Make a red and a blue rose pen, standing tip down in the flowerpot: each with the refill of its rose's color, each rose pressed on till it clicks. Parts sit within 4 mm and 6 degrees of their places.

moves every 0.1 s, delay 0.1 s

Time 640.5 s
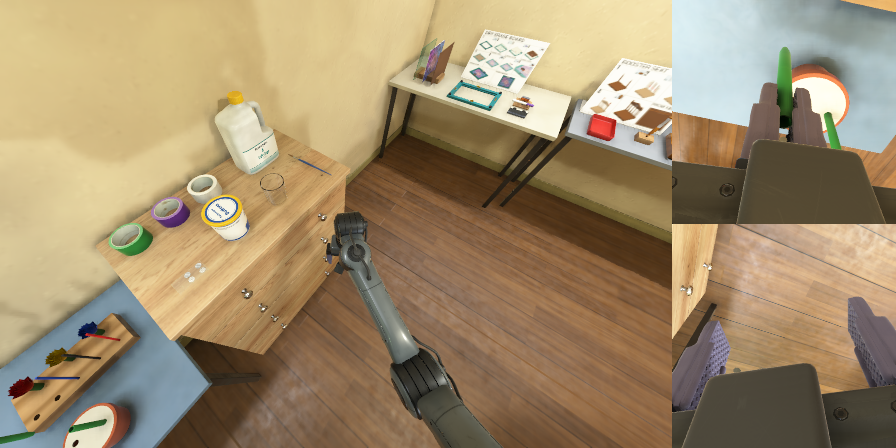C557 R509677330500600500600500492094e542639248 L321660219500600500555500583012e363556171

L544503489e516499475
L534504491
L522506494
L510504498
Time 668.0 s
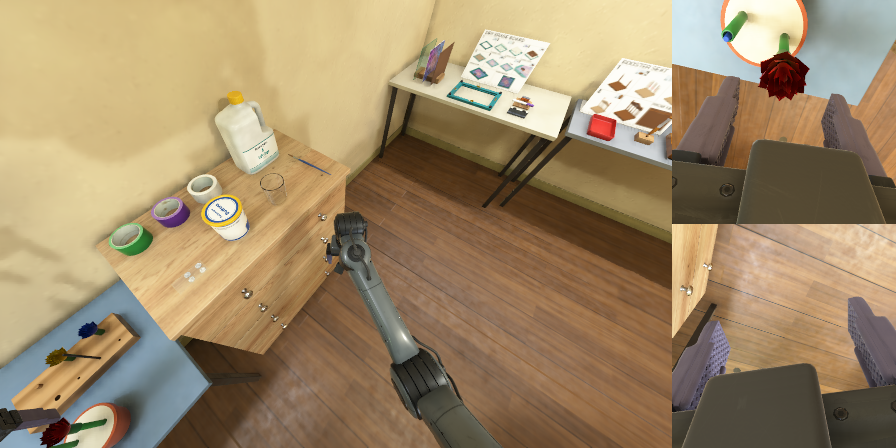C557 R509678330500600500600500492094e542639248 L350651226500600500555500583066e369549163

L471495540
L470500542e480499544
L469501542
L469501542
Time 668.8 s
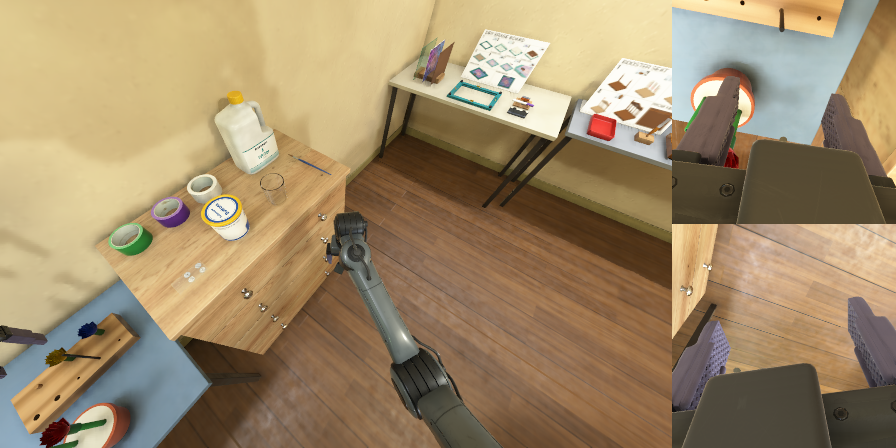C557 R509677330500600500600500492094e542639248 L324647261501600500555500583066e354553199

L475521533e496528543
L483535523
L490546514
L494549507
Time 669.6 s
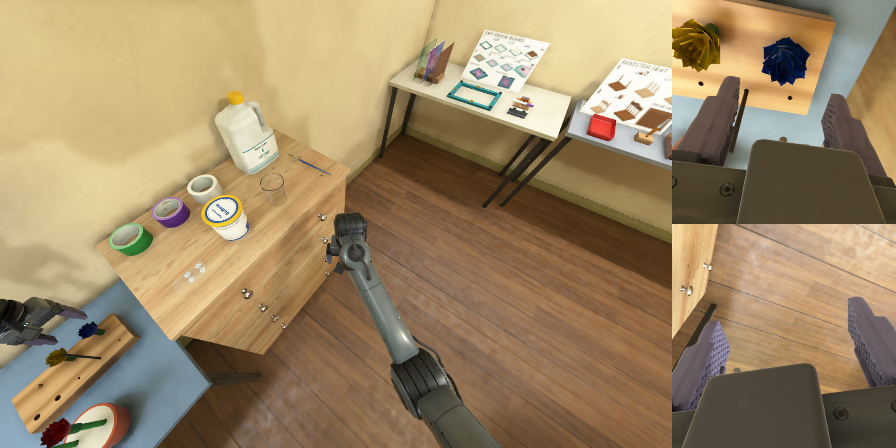C557 R509678330500600500600500492094e542639248 L312676277501600500555500583066e353577225

hold
L499500500
hold
L500501500
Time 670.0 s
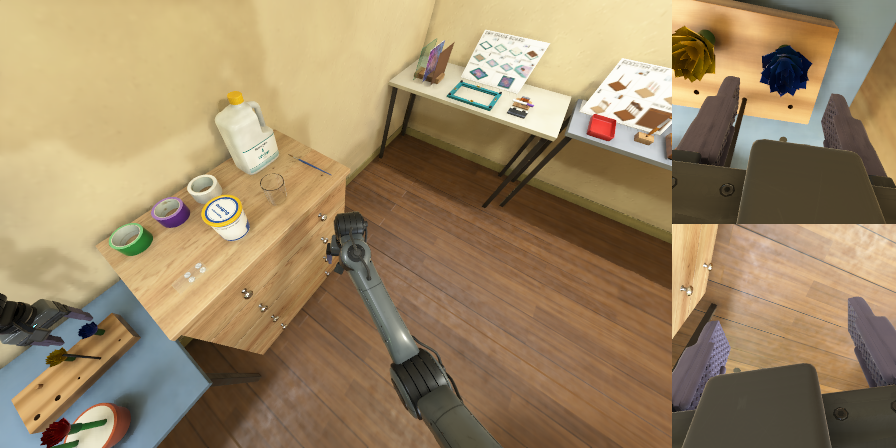C557 R509678330500600500600500492094e542639248 L312680277500600500555500583066e354579225

L499508501
L499517501
L500525501
L500527500
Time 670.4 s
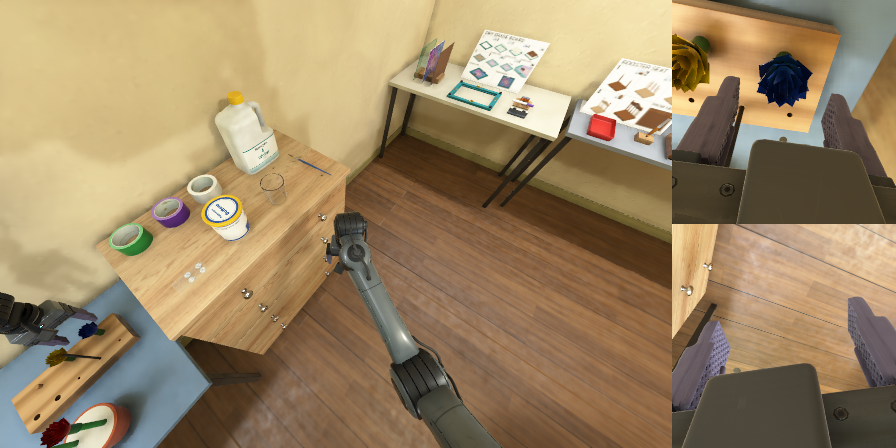C557 R509678330500600500600500492094e542639248 L312685278501600500555500583066e354582227

L500525500
L500520500
L500512500
hold
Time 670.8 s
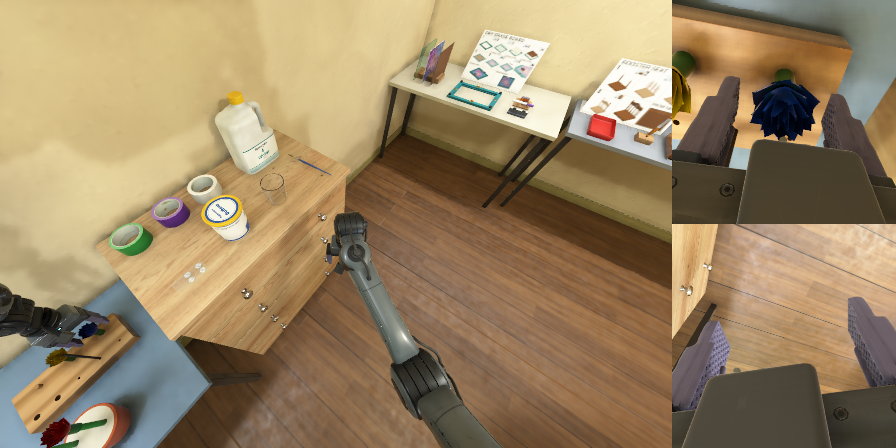C557 R509678330500600500600500492094e542639248 L312695277501600500555500583066e356589230

hold
L499499500500500500460
L500500500500500500460
L500500500500500500460
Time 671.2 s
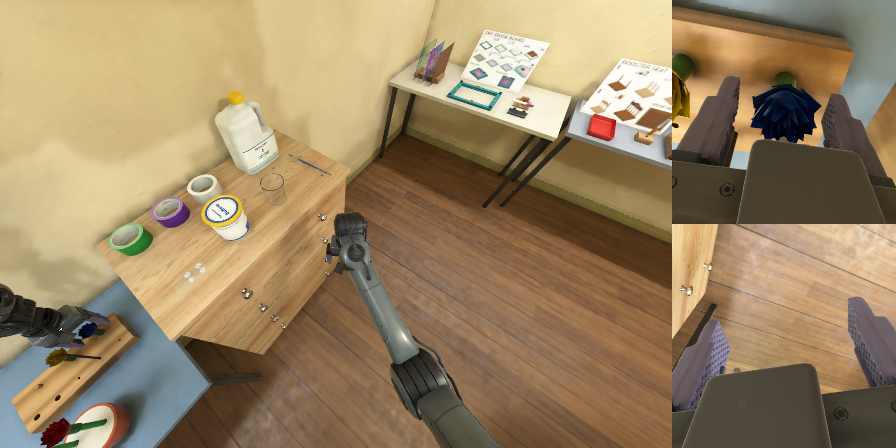C557 R509678330500600500600500492094e542639248 L312695277501600500555500583066e357590231

hold
L500499500500500500460
L500500500500500500490
L500500500500500500490
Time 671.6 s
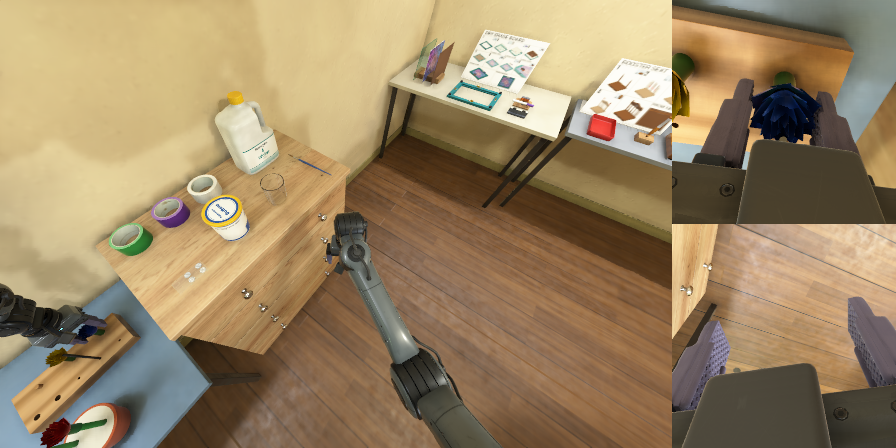C557 R509678330500600500600500492094e542639248 L312695277500600500555500583046e357590231

L500500500500500500490
L500500500
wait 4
L500489500500498500500
L500477500500496500500
L500463497500493500500
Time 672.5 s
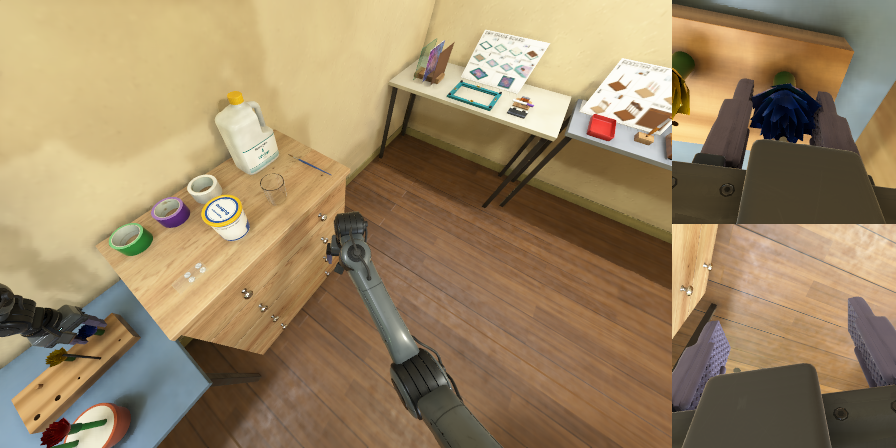C557 R509678330500600500600500492094e542639248 L312693277500600500554500584046e356589230

L503454493500490500500
L506450486500488500500
L510452478500488499500
L514459469500488499500e502446467
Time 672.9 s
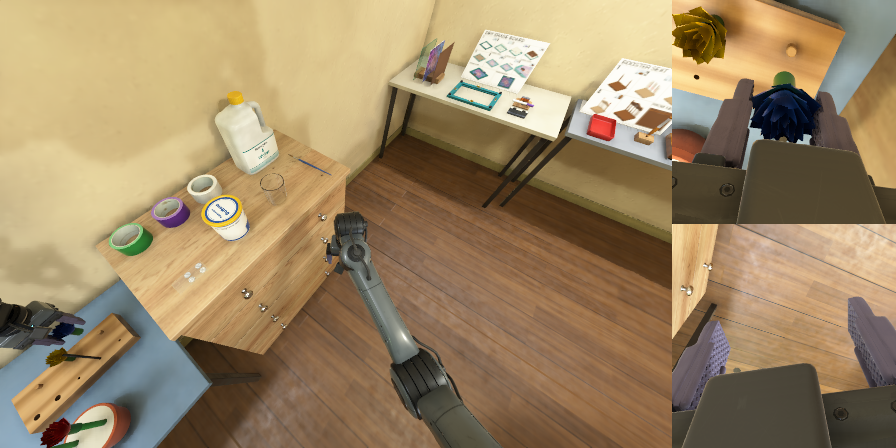C557 R509678330500600500600500492094e542639248 L313675274499600500542500591046e353571221

L518467462500487499500
L521476455500487499500
L522483452500488499500
L522491450500489499500
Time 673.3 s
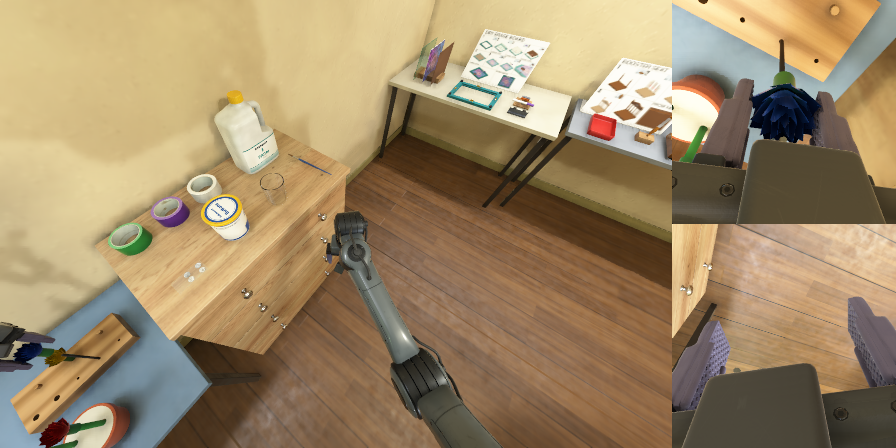C557 R509677330500600500600500492094e542639248 L320659258499600500524500597046e355548205

L522496449500490499500
L523499450500492499500
L523500450500494499500
L522501451500493499500
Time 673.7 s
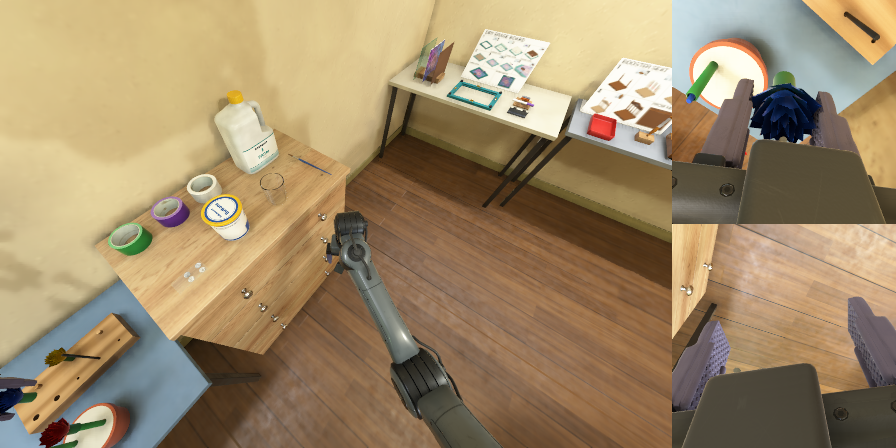C557 R509677330500600500600500492094e542639248 L330656237500600500509500600046e362537189

L520502454500492500500
L516504464500492500500
L511505476500493500500
L506503488499496500500
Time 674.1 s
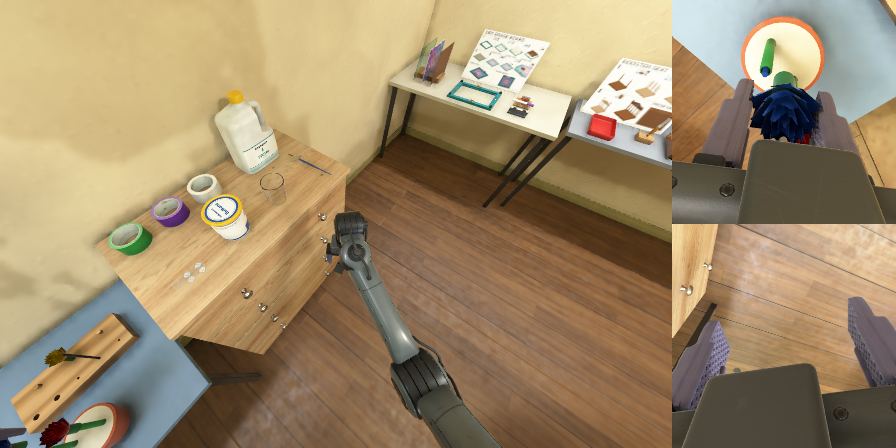C557 R509677330500600500600500492094e542639248 L339657217500600500498500600046e369531177

hold
hold
L499500500
hold
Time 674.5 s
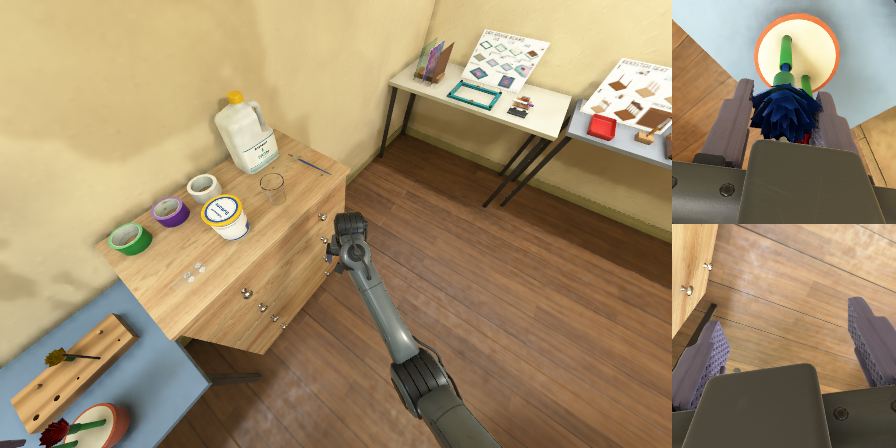C557 R509677330500600500600500492094e542639248 L340658214500600499494501600046e370531175

hold
L500507500
L500513501
L501514501
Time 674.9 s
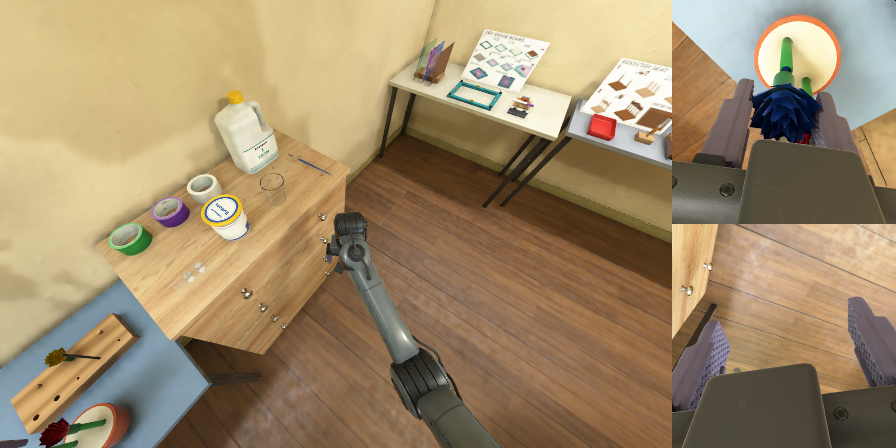C557 R509677330500600500600500492094e542639248 L340660214500600499494501600046e370532176

L501512500
L500512500
L500512500
L500512500
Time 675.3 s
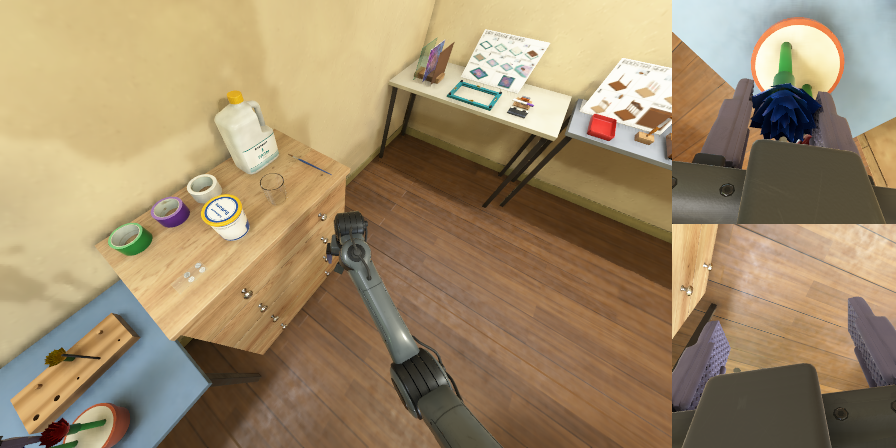C557 R509677330500600500600500492094e542639248 L340666214500600499494501600046e367535177

L499511500
L500506500
hold
L502504499
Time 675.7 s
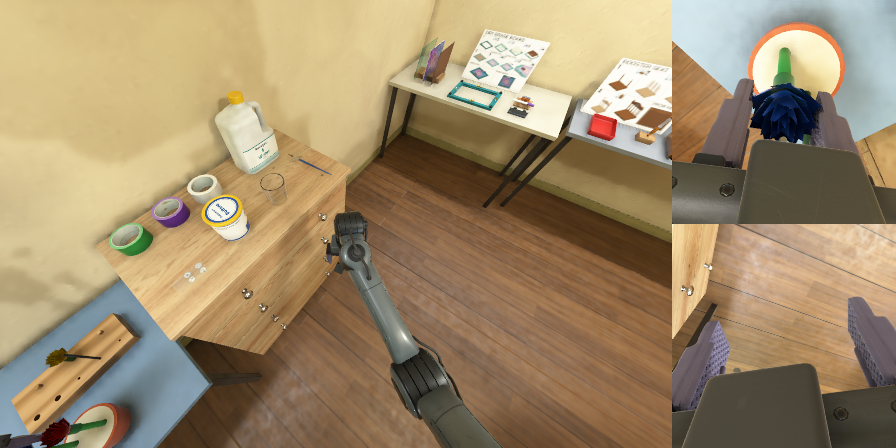C557 R509677330500600500600500492094e542639248 L340669214500600500494500600046e365538178

hold
L502503499
L502495499
L502487500
L500480500
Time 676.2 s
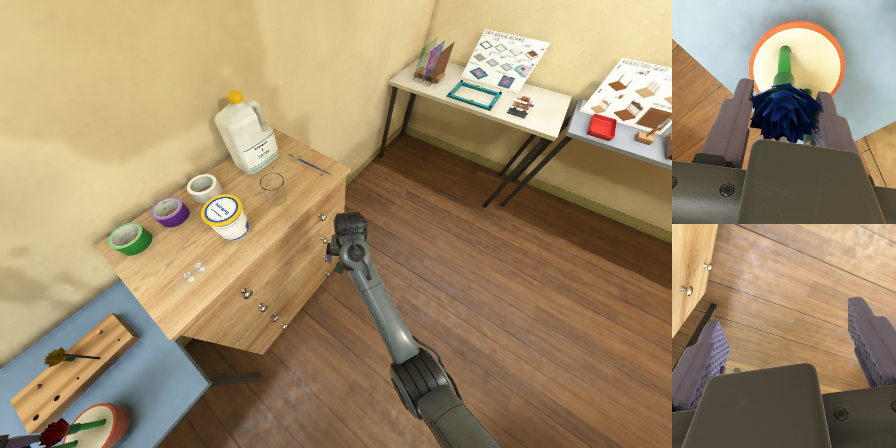C557 R509677330500600500600500492094e542639248 L340667214500600500494500600046e366537178

L499480499500499499500
L500488499
L501496500500500500500
hold
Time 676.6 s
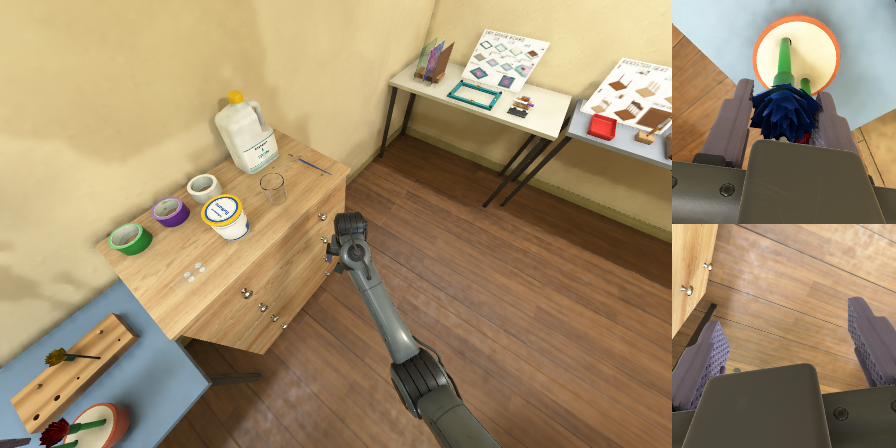C557 R509677330500600500600500492094e542639248 L340660214500600500494500600046e369533176

hold
L500510500
L500519500
L500519500
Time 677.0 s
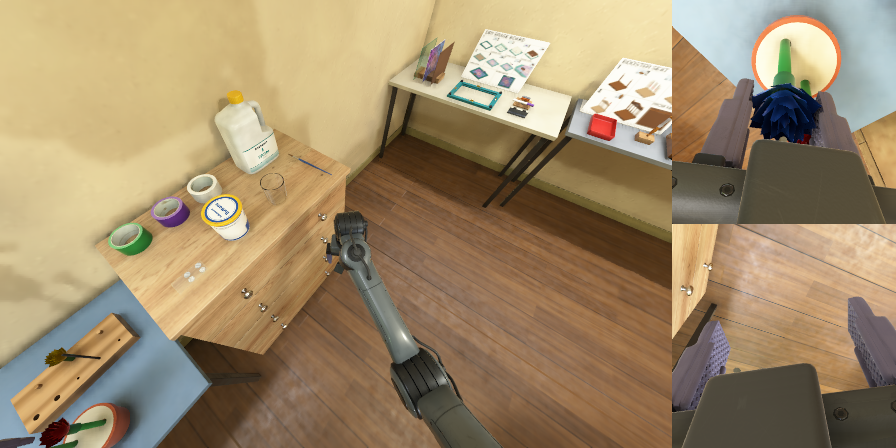C557 R509677330500600500600500492094e542639248 L340663214500600500494500600046e368534176

L500514499500500500520
L500508500
L500503500
hold
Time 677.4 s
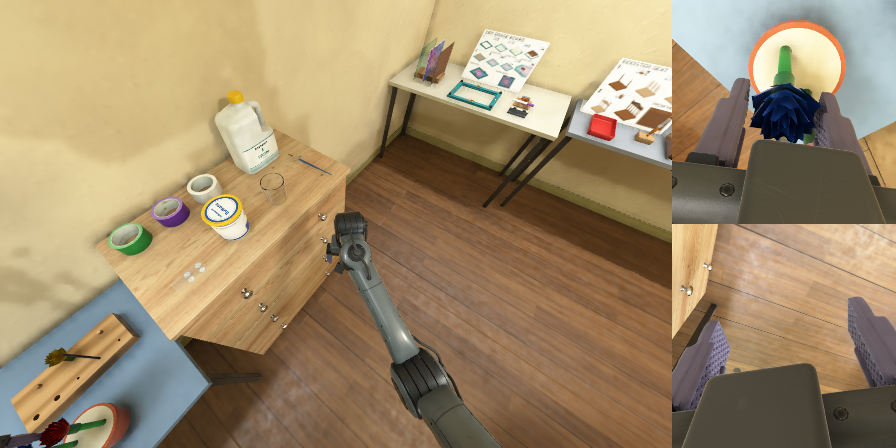C557 R509677330500600500600500492094e542639248 L340668214500600500494500600059e366538178

hold
hold
hold
hold
hold
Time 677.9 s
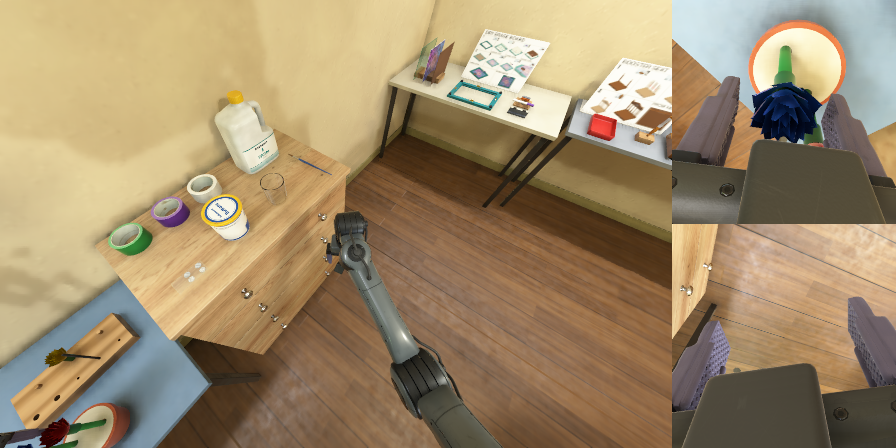C557 R509677330500600500600500492094e542639248 L340669214500600500494500600066e366538178

L500489500
L500477500
L500463500
L503454500500500500528e522476484
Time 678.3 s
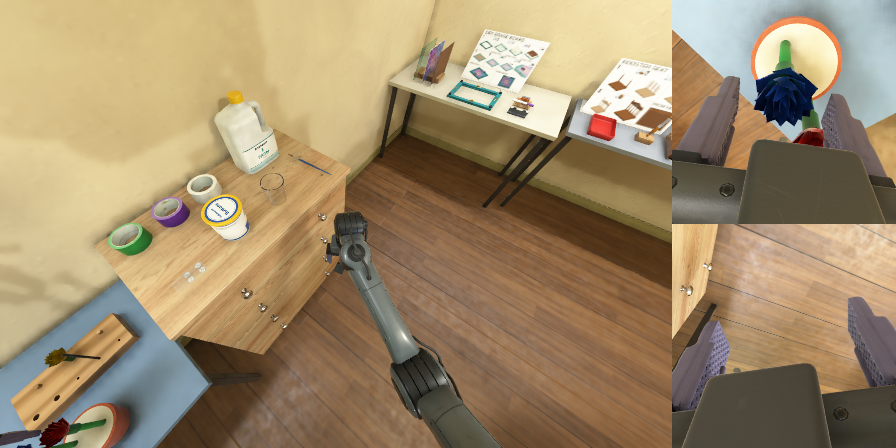C557 R509677330500600500600500492094e542639248 L340662214500600500494500600066e368534177

L514454501e524488470
L524462502e522510457
L524478501e513527460
L519491501e504540466
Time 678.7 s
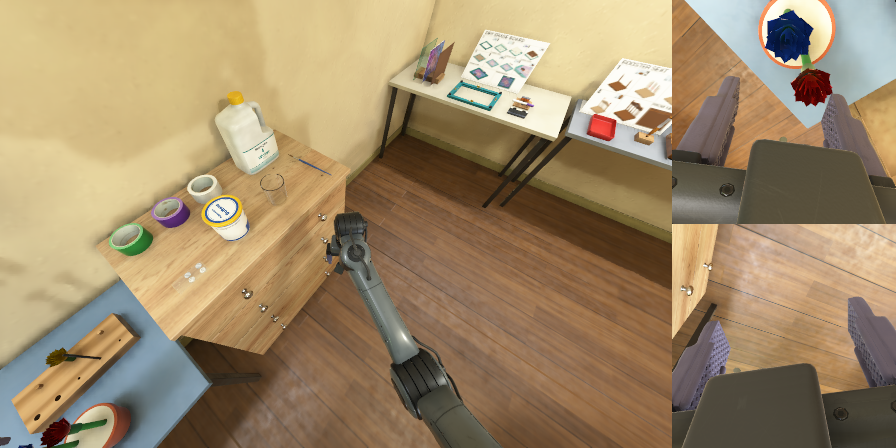C557 R509678330500600500600500492094e542639248 L347644215500600500494500600068e378530164

L515497502e498556470
L510499501e498545480
Le498520494
hold
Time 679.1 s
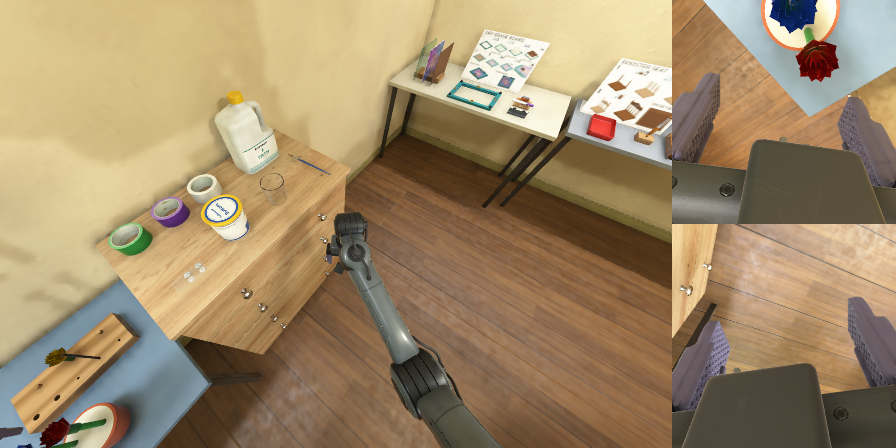C557 R509677330500600500600500492094e542639248 L353642215500600500494500600094e379549151

hold
hold
hold
hold
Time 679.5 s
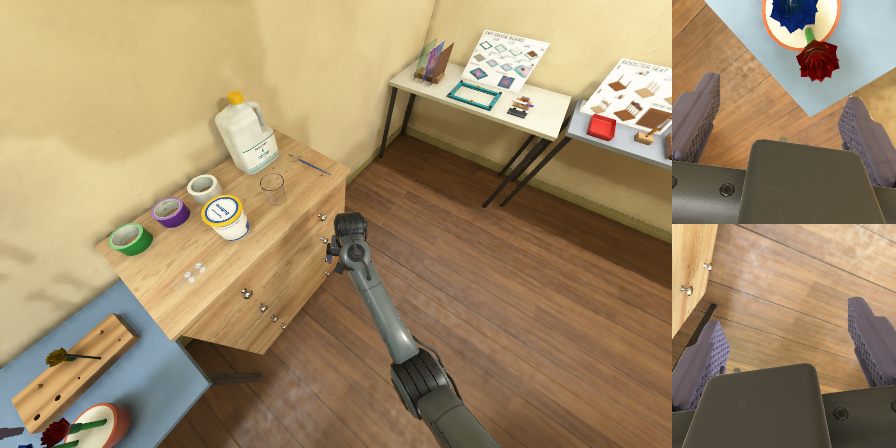C557 R509678330500600500600500492094e542639248 L353642215500600500494500600094e379551151

hold
hold
hold
hold
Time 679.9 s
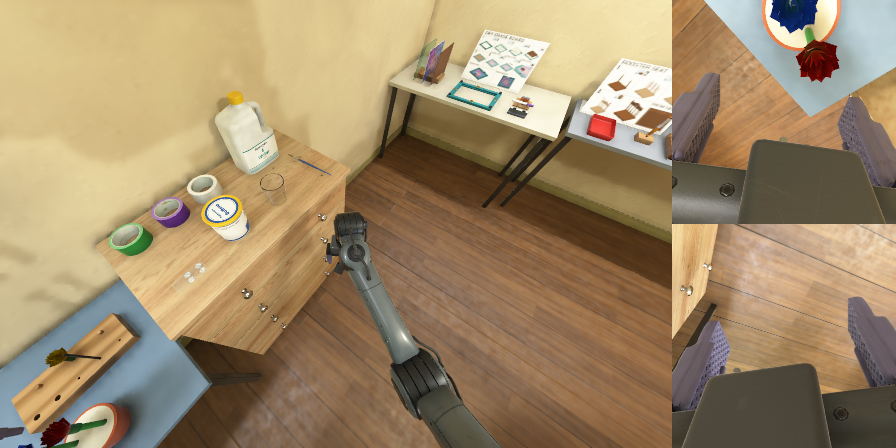C557 R509678330500600500600500492094e542639248 L353642215500600500494500600094e379550151

done
